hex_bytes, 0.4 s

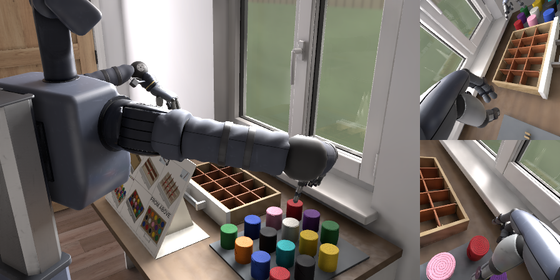R 274 629 1100, -27 96 11, 34 -1 94, 72, tips 15 -12 123, 15 106 124, 6 43 74, -10 40 66, -21 39 60. L -170 509 1479, 9 100 -2, -97 9 22, 16, tips 15 -31 125, 24 -62 125, 7 -63 125, -10 -40 66, -21 -39 60. Camera 753, -1 38 93, 100 2 0

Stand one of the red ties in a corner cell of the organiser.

81F8A58C08397BB7A5423800800800800800800800800800800800800800800800800800800800800800D60800800800800800800800800800800800800800800800
